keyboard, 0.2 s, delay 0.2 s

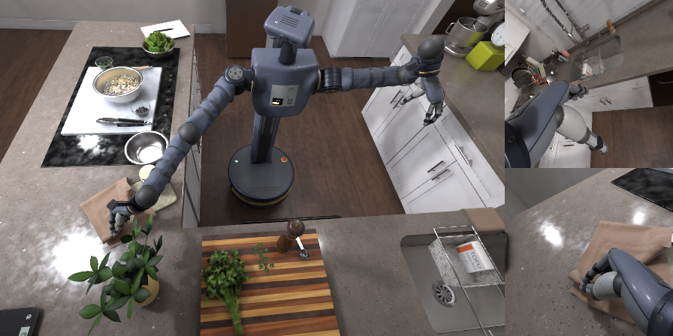R -444 919 274, -28 68 -67, -77 26 59, 0, tips 17 37 125, 17 52 126, 7 45 63, -10 43 56, -22 42 51. L 664 620 666, 0 100 0, -50 0 87, 96, tips 15 12 123, 21 -106 124, 4 -106 125, -13 -107 122, -28 -104 102. Camera 965, 6 85 53, 100 -7 0

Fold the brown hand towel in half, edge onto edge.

R> z19 thumb -1 -14 1 index -2 16 1 middle 0 0 4 ring 0 -2 5
